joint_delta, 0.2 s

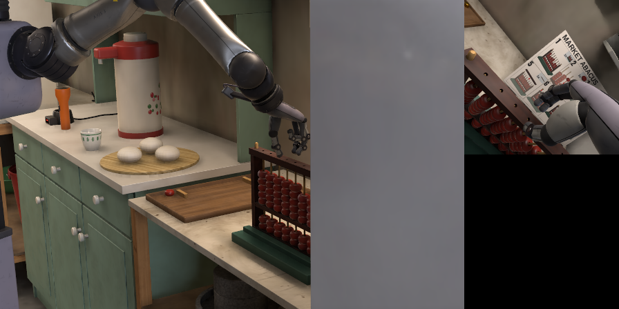R joints 149 48 -77 76 -107 52 77, 237 -670 232, -1 -1 -100, 92 -40 0, 28, tips 13 21 103, 20 61 105, 5 62 105, -9 34 55. Torso joints 829. Base. Camera -1053 -1510 628, 77 59 -25, 60 -80 -3

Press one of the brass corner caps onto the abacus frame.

R508428487554499511520504t499496501i500501500m500501500r500500501 B500500500
